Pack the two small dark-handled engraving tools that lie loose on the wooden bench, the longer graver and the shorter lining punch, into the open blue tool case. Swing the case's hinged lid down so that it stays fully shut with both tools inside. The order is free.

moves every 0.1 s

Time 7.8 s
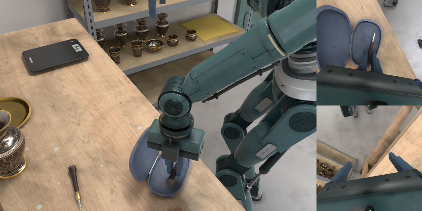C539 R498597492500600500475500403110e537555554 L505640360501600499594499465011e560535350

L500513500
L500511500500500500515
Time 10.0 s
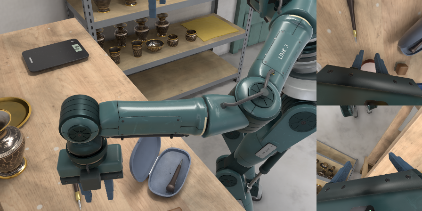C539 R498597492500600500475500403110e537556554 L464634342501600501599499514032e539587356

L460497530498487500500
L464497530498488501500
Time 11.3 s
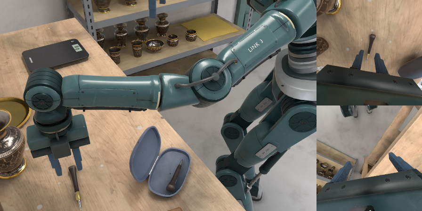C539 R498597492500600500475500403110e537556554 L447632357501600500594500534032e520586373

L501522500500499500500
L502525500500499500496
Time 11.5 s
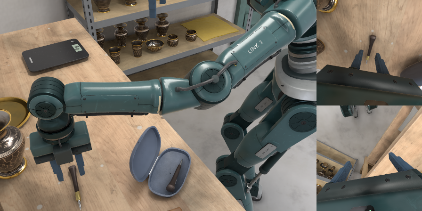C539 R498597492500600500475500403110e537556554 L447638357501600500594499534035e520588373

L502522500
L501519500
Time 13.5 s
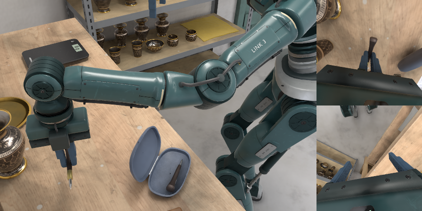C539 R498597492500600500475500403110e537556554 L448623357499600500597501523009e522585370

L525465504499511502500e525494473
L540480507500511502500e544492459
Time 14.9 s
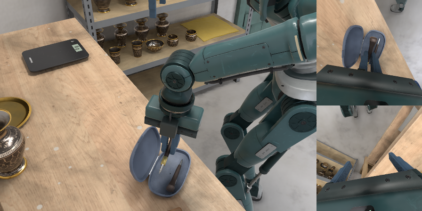C539 R498597492500600500475500403110e537556554 L502628367492600503595509469009e571541346

L501515499500503501500
hold
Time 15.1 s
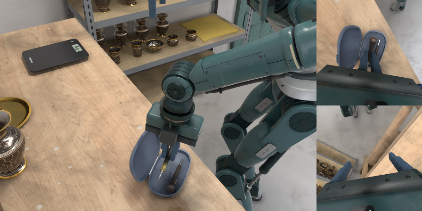C539 R498597492500600500475500403110e537556554 L502634367491600504593510465009e570542345

L500501500
hold
hold
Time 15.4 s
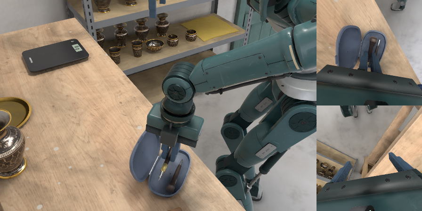C539 R498597492500600500475500403110e537556554 L502634367491600503593510465009e570542345

hold
L499509500
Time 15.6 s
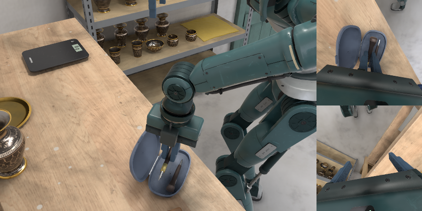C539 R498597492500600500475500403110e537556554 L502635367491599503593510465009e570542345

L498518501
L498519501
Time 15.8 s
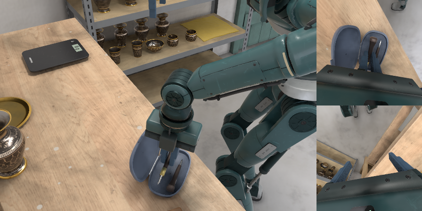C539 R498597492500600500475500403110e537556554 L502639367491600503593510465009e568544345

L499515500
L499512501
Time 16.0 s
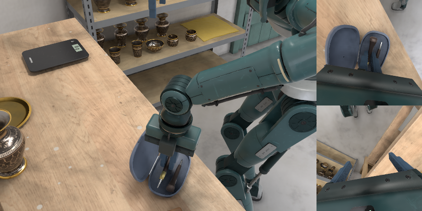C539 R498597492500600500475500403110e537556554 L501642367491600503593510465009e567546345

L499511501500500500514
L499507500500500500505
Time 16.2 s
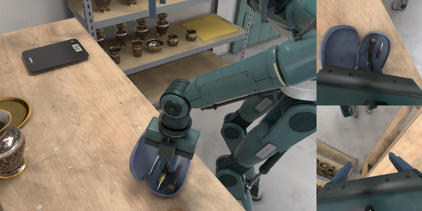C539 R498597492500600500475500403110e537556554 L501645367491600503593510465014e565547345

hold
hold
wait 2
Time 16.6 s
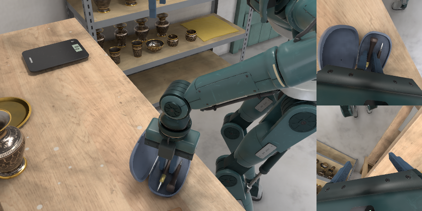C539 R498597492500600500475500403110e537556554 L501645367491600503593510465014e565548345

L501486499
L502470499500500499496
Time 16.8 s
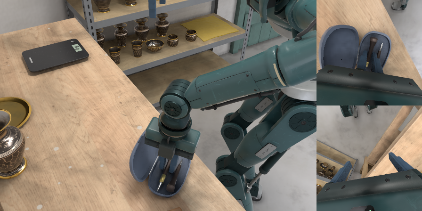C539 R498597492500600500475500403110e537556554 L501643367491600503593510465014e566546345

L504458499499500498500
L503453499499500498497
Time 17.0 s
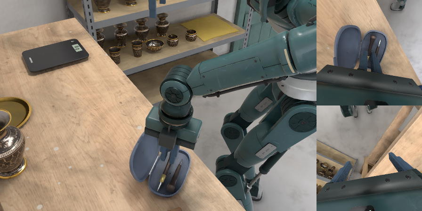C539 R498597492500600500475500403110e537556554 L502636367492600503593509465010e569542346

L493454501499500497500
L480462505499500496495
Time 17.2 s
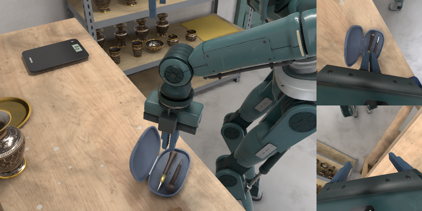C539 R498597492500600500475500403110e537556554 L501623367494600502593507465005e572540346

L463477510499501496500
L454493512499500497500
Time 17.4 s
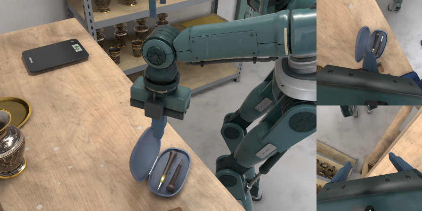C539 R498597492500600500475500403110e537556554 L494617369496600501593504464000e566545345

L459512511499499497500
L469525508
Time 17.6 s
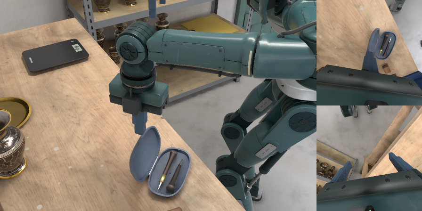C539 R498597492500600500475500403110e537556554 L486617371498600500593502465000e556560345

L483526505499500498500
L493520502
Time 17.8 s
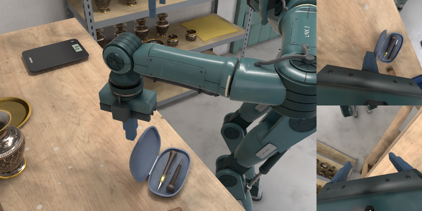C539 R498597491500600500475500403110e537556554 L481623372500600500594500465000e551570346

L498511501
hold
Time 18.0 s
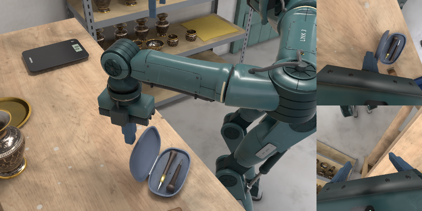C539 R498597492500600500475500403110e537556554 L480627373501600500594499465000e551572347

L500501500
hold
hold
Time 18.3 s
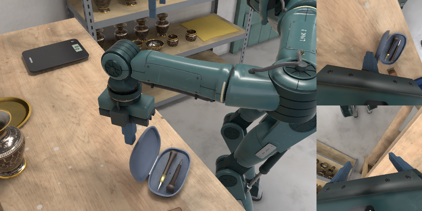C539 R498597492500600500475500403110e537556554 L480627373501600499594499465000e551572347

L507495498
L513490496
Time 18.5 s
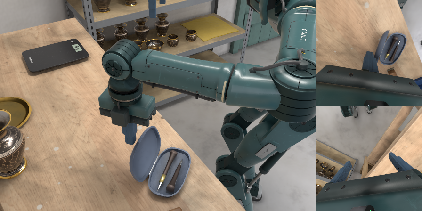C539 R498597492500600500475500403110e537556554 L481626372501600499594499465000e552570346

L519488494
L522489492e520457497
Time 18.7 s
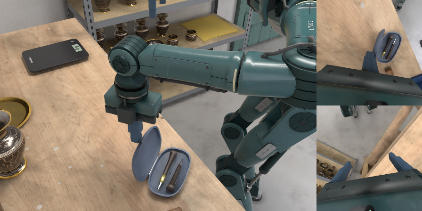C539 R498597492500600500475500403110e537556554 L485624371500600499594499465000e555561345

L524494491e520460500
L524499491
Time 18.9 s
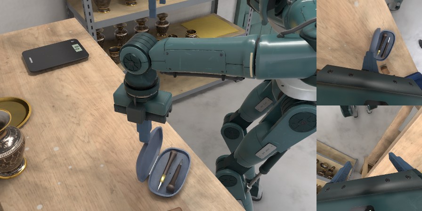C539 R498597492500600500475500403110e537556554 L490622369500600499594500465000e560552345

L525504491
L525508490
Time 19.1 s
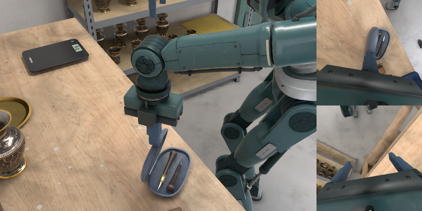C539 R498597492500600500475500403110e537556554 L494622367500600499594499465000e564545345

L525515490
L524521491
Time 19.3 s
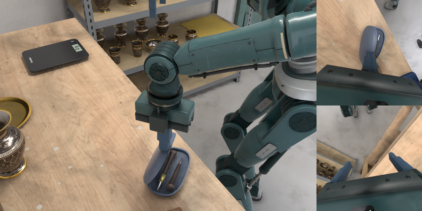C539 R498597492500600500475500403110e537556554 L500624365500600499594500465000e568541346

L519524492
L515524494
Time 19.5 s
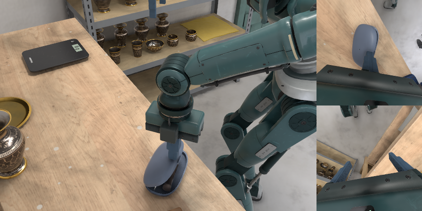C539 R498597492500600500475500403110e537556554 L505629363500600499594499465000e569539347

L511521496
L507516497
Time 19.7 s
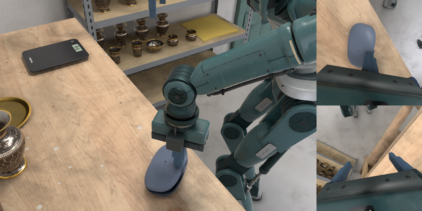C539 R498597492500600500475500403110e537556554 L508636362500600499594499465000e569539347

L503508498
hold
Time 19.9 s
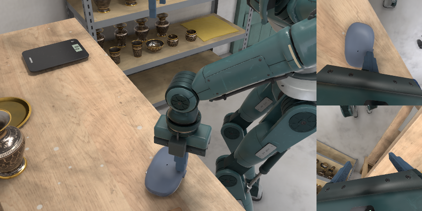C539 R498597492500600500475500403110e537556554 L509638361500600500594499465000e569540347

L500500500
hold
L500498500500500500514
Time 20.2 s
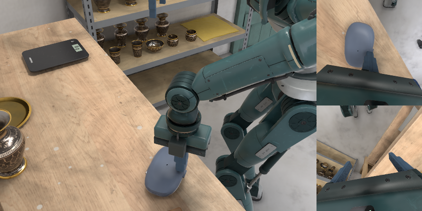C539 R498597492500600500475500403110e537556554 L509638361500600499594499465000e569540347

L500488501500500500507
L501476501500500500524
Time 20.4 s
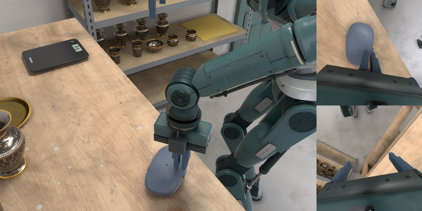C539 R498597492500600500475500403110e537556554 L509634362500600499594499465004e569539347

L504466504
L508460507500500500534
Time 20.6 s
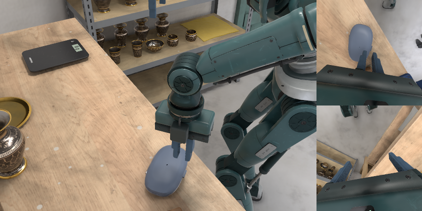C539 R498597492500600500475500403110e537556554 L510626363500600499594499465021e573535348

L513459511
L515463513500500500525
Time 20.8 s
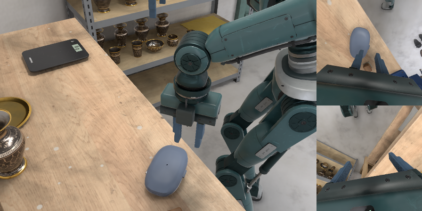C539 R498597492500600500475500403110e537556554 L513617365500600499594500465039e578530350

L513472511
L509481507
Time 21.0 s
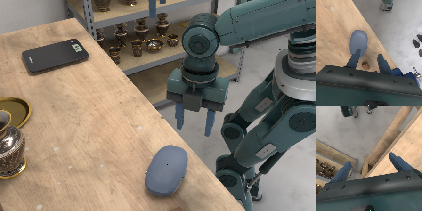C539 R498597492500600500475500403110e537556554 L516612367500600499594500465050e582527352

L505490503
hold
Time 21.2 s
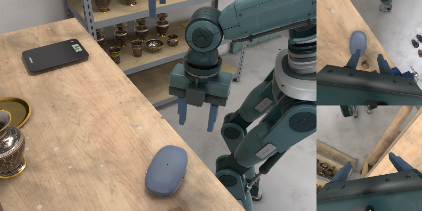C539 R498597492500600500475500403110e537556554 L517610368500600499594500465050e584526353

hold
hold
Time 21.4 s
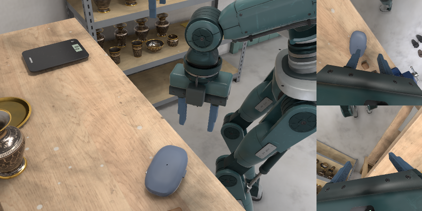C539 R498597492500600500475500403110e537556554 L517610368500600499594500465050e584526353

hold
hold
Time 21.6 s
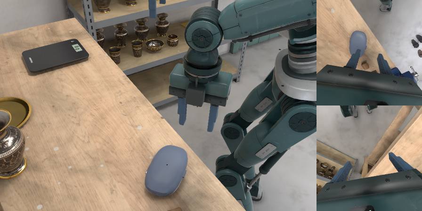C539 R498597492500600500475500403110e537556554 L517610368500600499594500465050e584526353

hold
hold
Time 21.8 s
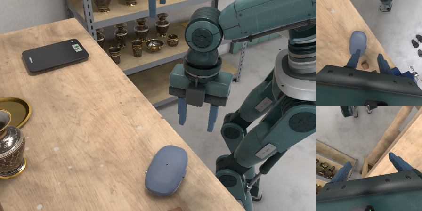C539 R498597492500600500475500403110e537556554 L517610368500600499594499465050e584526353

hold
hold
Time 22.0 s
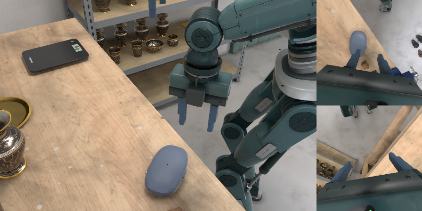C539 R498597492500600500475500403110e537556554 L517610368500600499594499465050e584526353

done
